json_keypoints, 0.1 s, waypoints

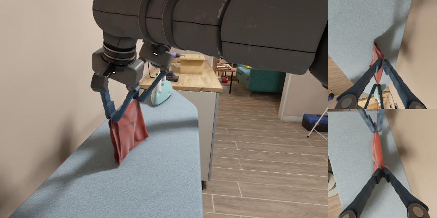R 730 47 1027, 28 41 -87, 95 -1 31, 2. L 732 201 1026, 28 -32 -91, 95 -1 30, 2. Camera 479 666 1223, 25 -91 -33, -96 -27 2
{"right": {"points": [695.7, -1.7, 1131.1, 719.3, 47.3, 1023.6, 739.9, 47.2, 1030.3]}, "left": {"points": [698.4, 239.5, 1134.9, 742.6, 201.4, 1029.5, 722.1, 201.6, 1023.0]}}

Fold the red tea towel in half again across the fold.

{"right": {"points": [696.0, -2.0, 1130.8, 719.0, 47.5, 1023.3, 740.4, 47.3, 1030.2]}, "left": {"points": [698.6, 239.4, 1134.8, 743.0, 201.2, 1029.5, 722.2, 201.5, 1022.9]}}
